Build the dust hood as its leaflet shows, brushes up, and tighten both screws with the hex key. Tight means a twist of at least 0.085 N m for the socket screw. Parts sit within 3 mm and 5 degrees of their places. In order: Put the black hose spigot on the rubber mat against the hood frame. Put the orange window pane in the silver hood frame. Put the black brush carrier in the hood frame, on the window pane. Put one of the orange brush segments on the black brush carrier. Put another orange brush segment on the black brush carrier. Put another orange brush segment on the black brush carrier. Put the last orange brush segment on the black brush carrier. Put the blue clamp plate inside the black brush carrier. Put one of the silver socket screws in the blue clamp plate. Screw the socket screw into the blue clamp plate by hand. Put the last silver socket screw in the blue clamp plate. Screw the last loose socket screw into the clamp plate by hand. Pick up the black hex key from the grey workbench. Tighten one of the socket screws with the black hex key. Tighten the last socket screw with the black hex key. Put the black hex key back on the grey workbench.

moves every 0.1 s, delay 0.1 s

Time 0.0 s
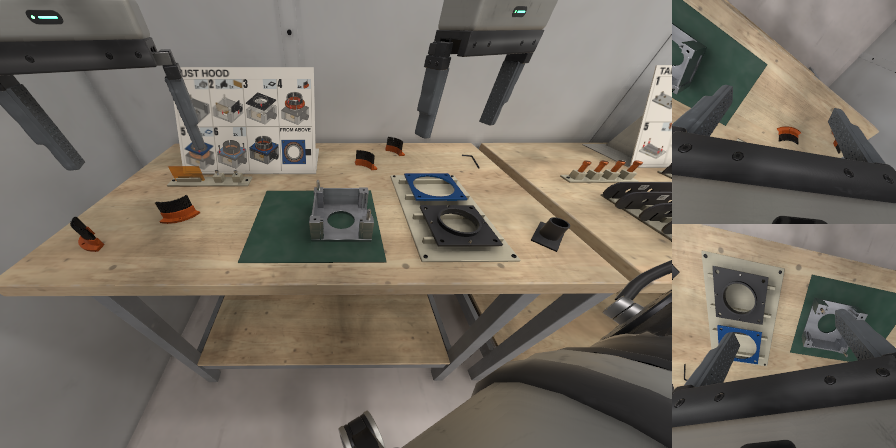C542 R543527330500600500409500459110e598483284 L445529312500600500409500459110e409484250 E475542

hold
R500497500 L500497500
R500490500e500491500 L500490500e500491500
R500482500e500482500 L500482500e500482500
R500477500e500478500 L500477500e500478500
R500478500e500478500 L500478500e501479500
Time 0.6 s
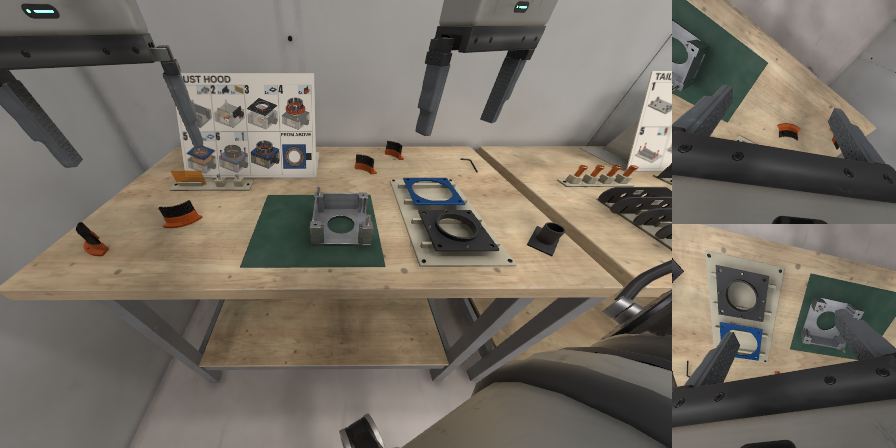C542 R543526330500600500409500459110e598483284 L445528312500600500409500459110e409484250 E475542

R500481500e500480500 L501481500e500480500
R500489500e501486500 L500489500e499485500
hold
hold
L500500500
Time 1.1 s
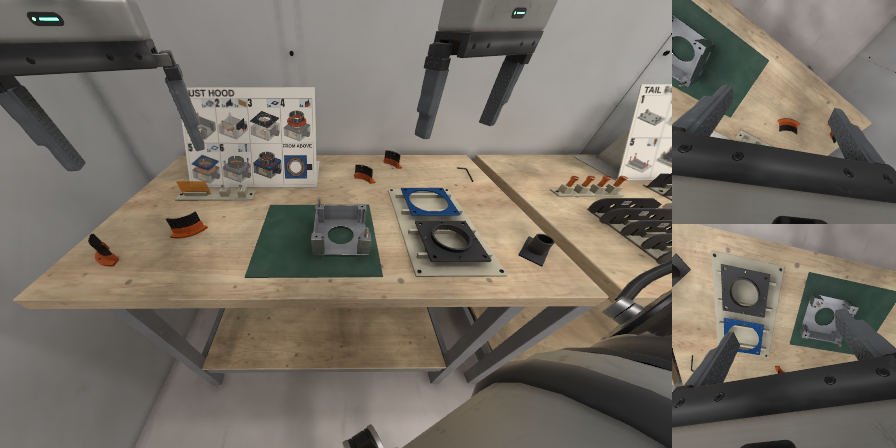C542 R543528330500600500409500459110e598483284 L445529312500600500409500459110e409484250 E475542

hold
hold
hold
R502500500500502500500
R505500500500505501500
R508501500500507502500
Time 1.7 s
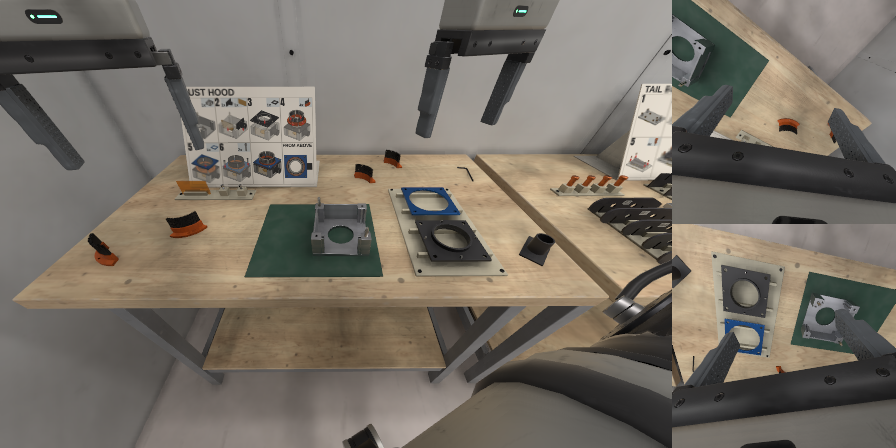C542 R544527330499600500407499462110e599484284 L445529312500600500409500459110e409484250 E475542

R510501499500510502500
R512502499500514503500
R514503498499516504500
R516505498498518505500
R517507498497521505500
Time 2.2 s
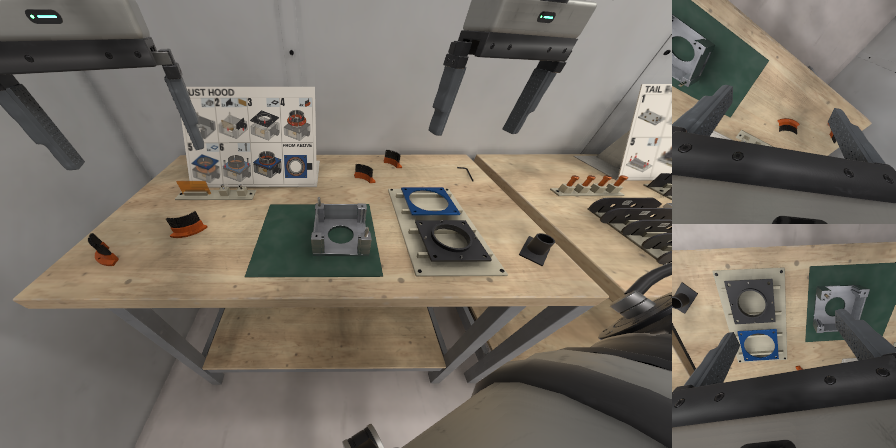C542 R550529329493600500401493484110e604488281 L445529312500600500409500459110e409484250 E475542

R516509497497522506500
R514510496496523506500
R511513495494524507500
R508515495493524507500
R504516496492524507500e513529499
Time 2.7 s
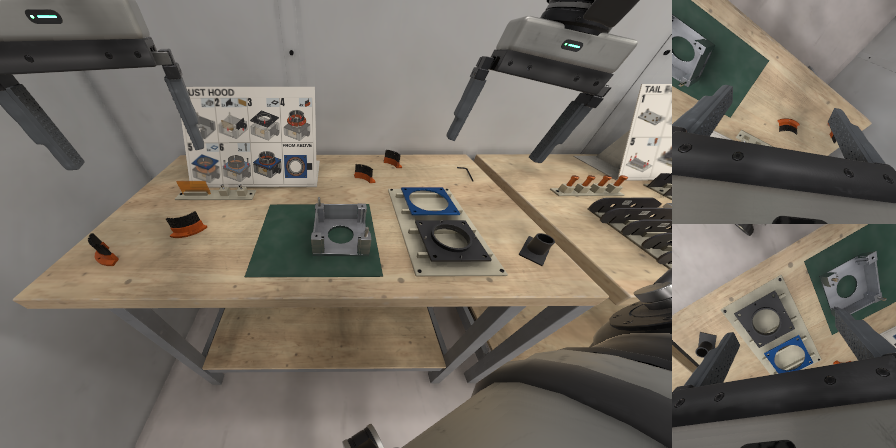C542 R558535327479598497408481533110e615503276 L445529312500600500409500459110e409484250 E475542

R499517495491524507500e511533504
R494518495489522507500e508534508
R489518495488521506500e505533510
R484517495488520504500e501533515
R479515494488518503500e497530519
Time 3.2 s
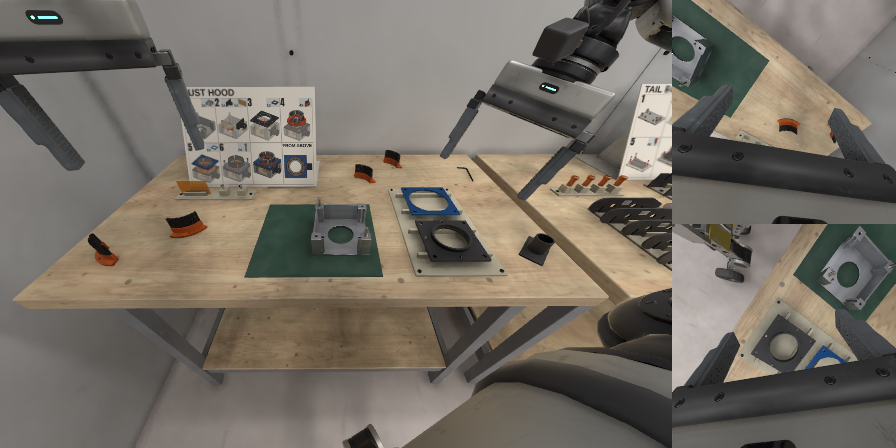C542 R554544324465593491430481568110e618517279 L445529312500600500409500459110e409484250 E475542

R475513493487516501500e493527522
R472510493488515500500e490523525
R471508492489514498500e487519526 Le500499499
R470506491490513496500e484514528
R468503489491512493500e480508530 Le501499500
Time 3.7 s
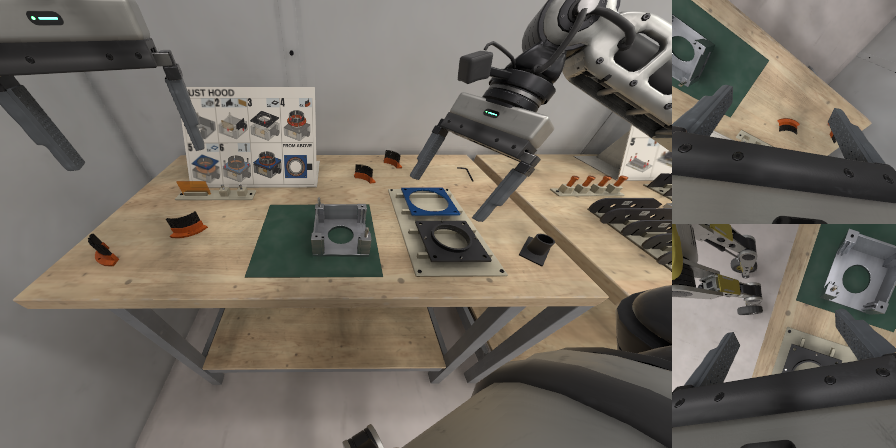C542 R538550320462590480454500589110e612533294 L445529312500600500409500459110e409484250 E475542

R470502490493511492500e480502528
R473501489496511491500e480497525 Le501499500
R476500489498511490500e479493523 Le501500499
R479499490500511490500e479490521 Le499504501
R481499490501510490500e478487519
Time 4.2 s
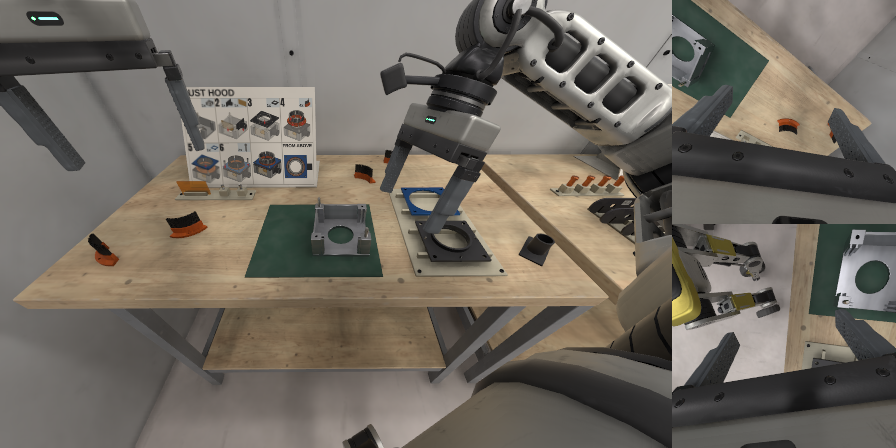C542 R524551314474595481475513596110e601530309 L445529312500600500409500459110e409484250 E475542

R484499491502510490500e479483516
R488499492503510490500e481482513
R491499493504510491500e483483510
R492499494505509491500e484483509
R494499496506509492500e485484507
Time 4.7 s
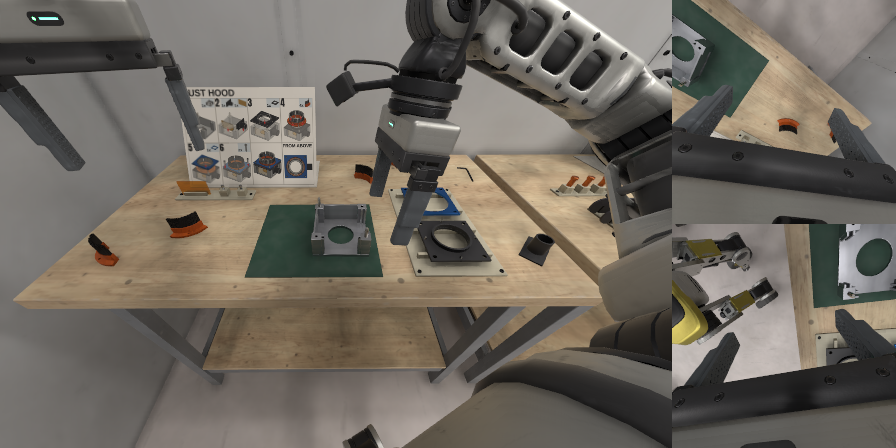C542 R517550310490599490496509599110e590521316 L445529312500600500409500459110e409484250 E475542

R496499497505508494500e487485504
R497499497504506495500e491485502
R498499498504505496500
R499499499504504497500
R499500500502503498500
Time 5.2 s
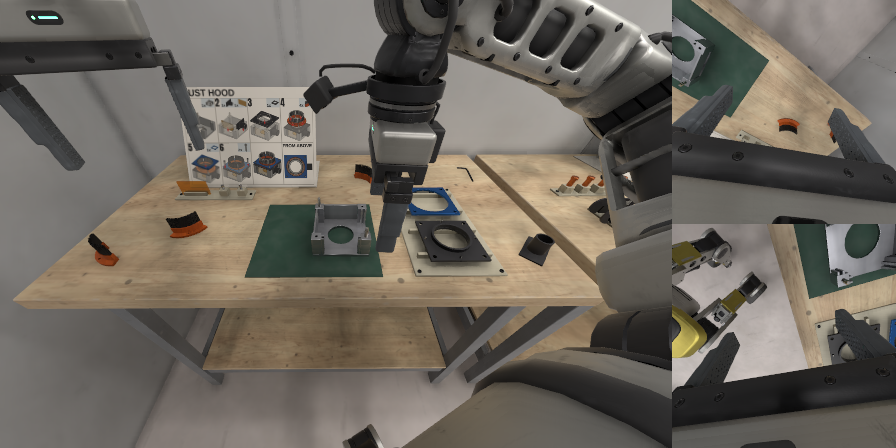C542 R516550309499600500508500600110e585515317 L445529312500600500409500459110e409484250 E475542

R499500500
R500500500
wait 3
B500500498
B500500492
B500500482
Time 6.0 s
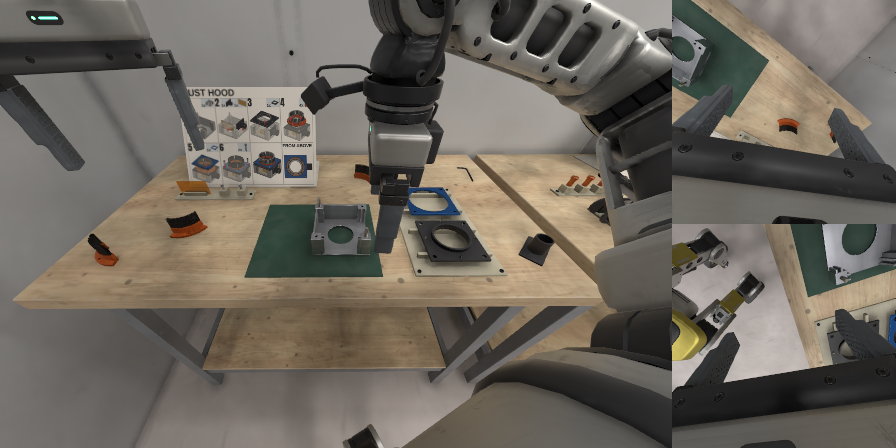C542 R516550309500600500509500600110e585515317 L445529312500600500409500459110e409484250 E475542

B500500472
R501500500 B500500463
L501500501 B500500454
B500500446
R501500500 L501500500 B500500439
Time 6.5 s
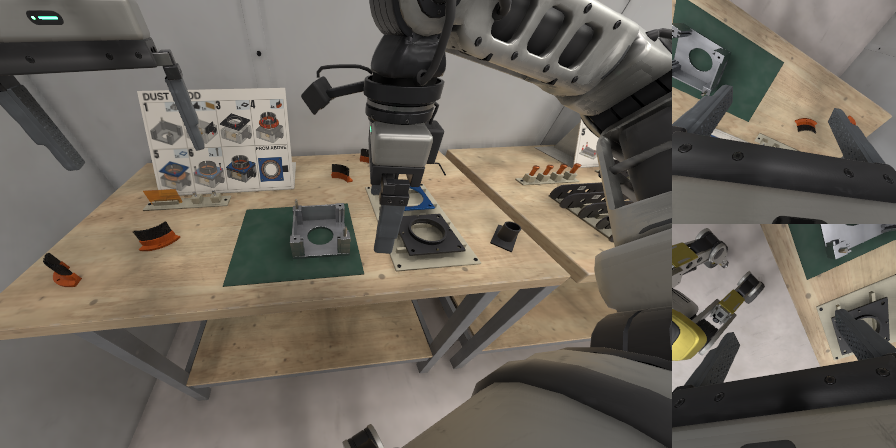C542 R516550309500600500509500600110e585515318 L445529312500600500409500459110e409484250 E475542

L501500500 B500500433
B500500428
B500500424
B500500421
B500500420
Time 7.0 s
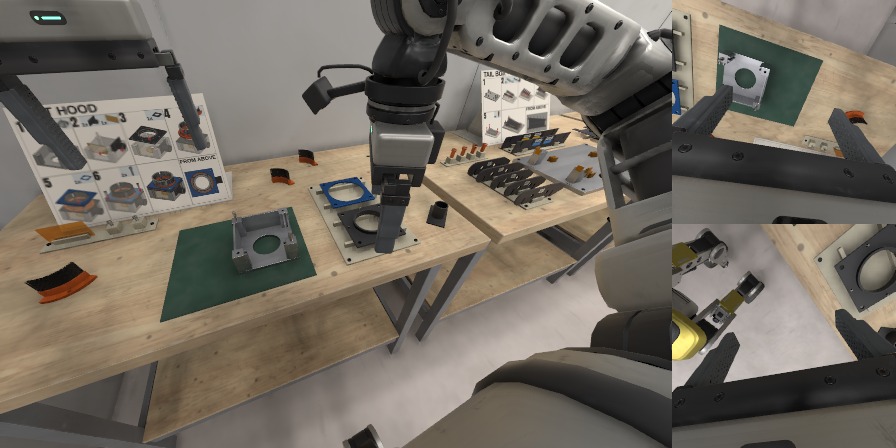C542 R516550309500600500509500600110e585515317 L445529312500600500409500459110e409484250 E475542

B500500421
B500500422
B500500425
B500500429
B500500434
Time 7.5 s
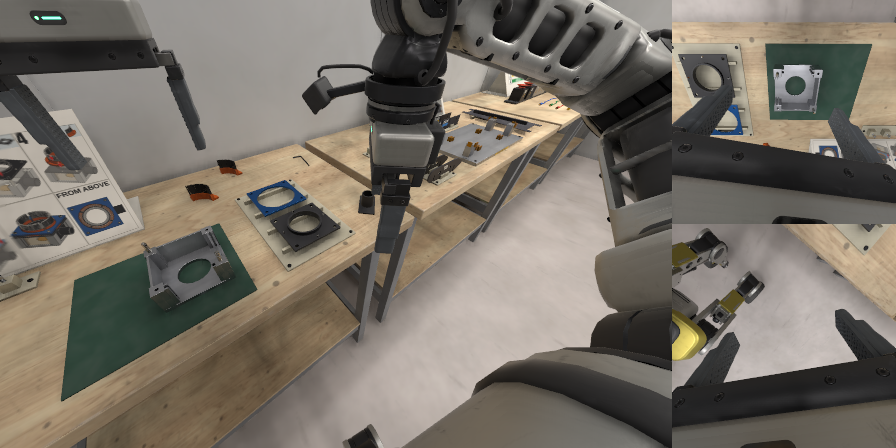C542 R516550309500600500509500600110e588515315 L445529312500600500409500459110e410484253 E475542

B500500439
B500500447
B500500455
B500500464
L499500499 B500500473
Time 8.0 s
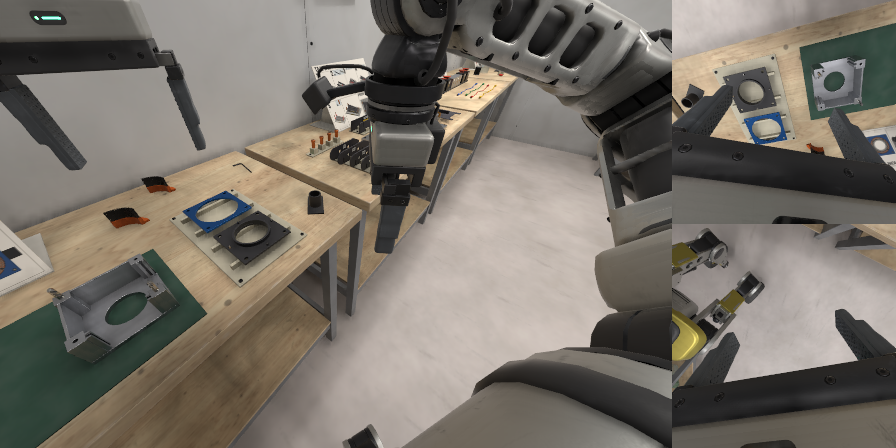C542 R516550309500600500509500600110e586515317 L445529312500600500409500459110e410484251 E475542

R499500500 B500500483
B501500492
B508500499
L499500500 B522500501
B537500500
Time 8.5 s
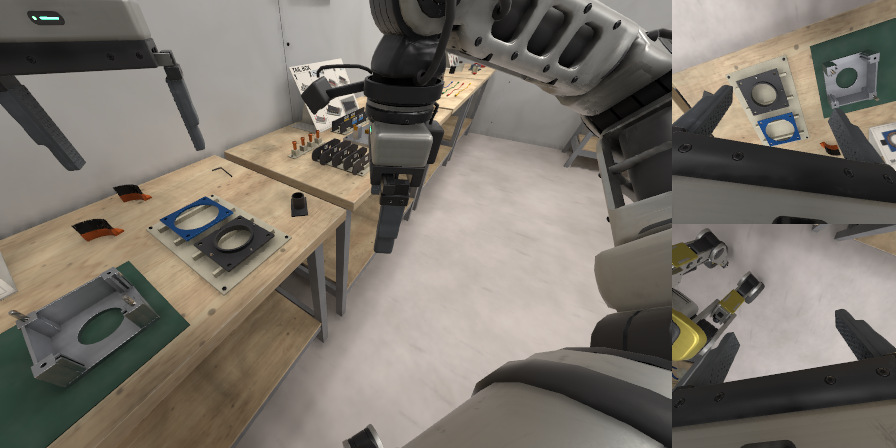C542 R516550309499600500509500600110e584515320 L445529312500600501409500459110e408484252 E475542

B548500499
B551500500
B546500500
B535500500
B519500500
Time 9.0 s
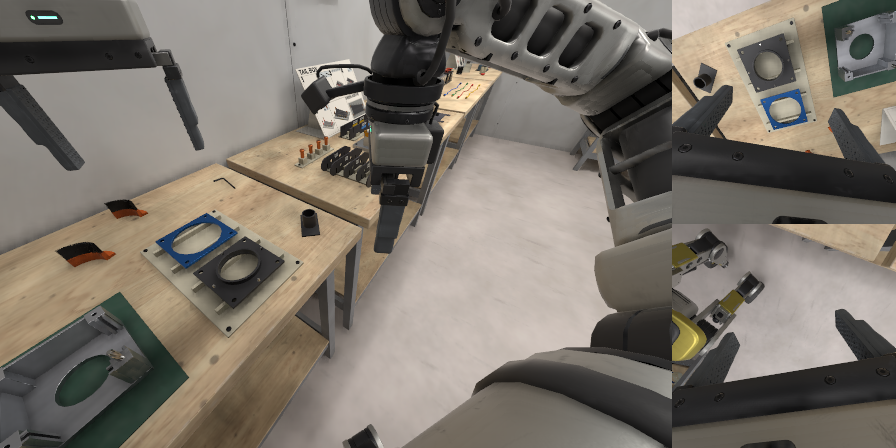C542 R516550309500600500509500600110e585515317 L445529312500600500409500459110e409484249 E475542

B505500505
R501499497501500500500 B499500519
B498500537
R498500501 B499500549
R498500501 L498501500 B500500550
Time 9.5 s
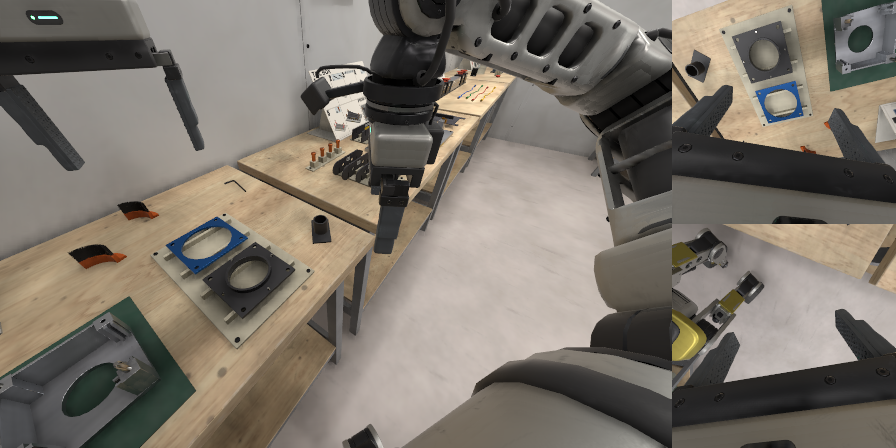C542 R516550309500600500509500600110e583515319 L445529312500600500409500459110e408484248 E475542

B501500540
B501500523
L501499501
hold
R501500500
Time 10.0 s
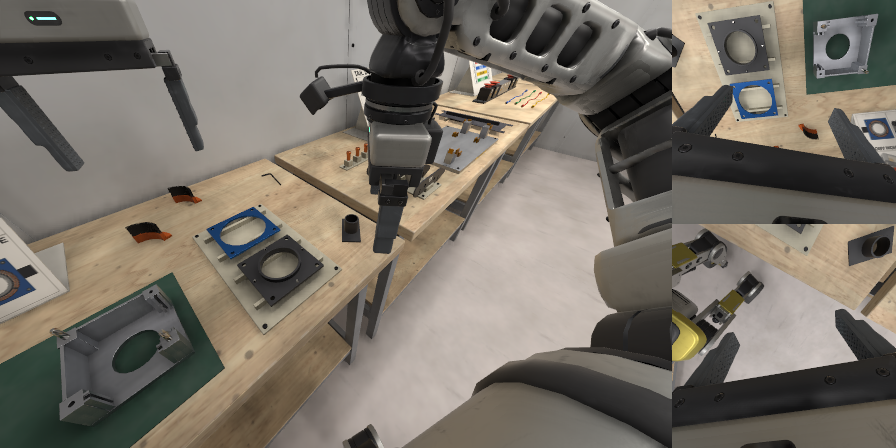C542 R515550309500600500509500600110e585514318 L445529312500600500409500459110e409484250 E475542

L500500500
hold
hold
R499512515500500502495
R498524530500500505500
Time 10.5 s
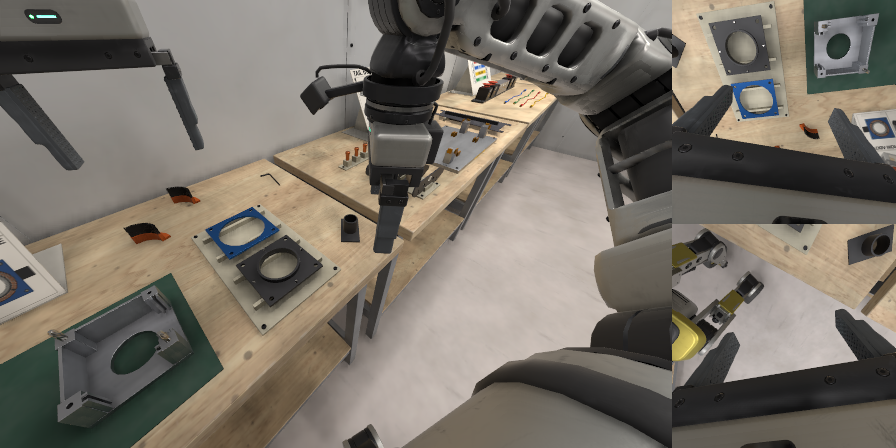C542 R515552311499600501509500600105e586516318 L445529312500600500409500459110e409484250 E475542

R499529536500500506500
R499529537501500506500
R498529537501499506500
R498528537501499506500
R498527537501500506500
